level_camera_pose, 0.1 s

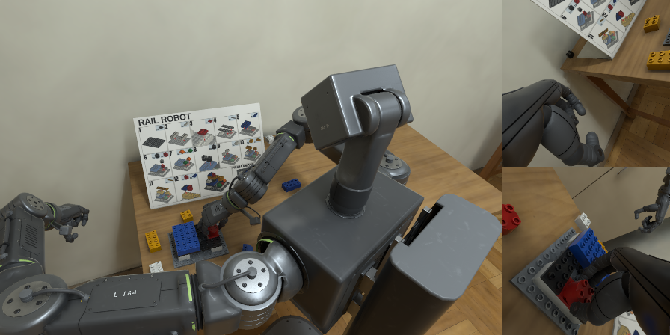R -81 737 590, -10 96 26, -93 0 -36, 24, tips 13 21 104, 20 58 105, 5 57 105, -9 36 47, -18 35 42. L -431 690 530, 0 100 0, -15 0 -99, 16, tips 14 -20 91, 14 -59 92, 5 -37 63, -8 -34 55, -18 -33 50. Base. Camera 789, 3 64 76, 100 -4 0
R480684397490596526407500464024t500500500i500500500m500500500r500500500l500500500 L392673382500600500485500401016t500500500i500500500m500500500r500500500l500500500 B500500500

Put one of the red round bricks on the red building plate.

R479685397490596526407500464010t502524492i499487497m500489496r500499500l501499501 Lt500500501i500501500
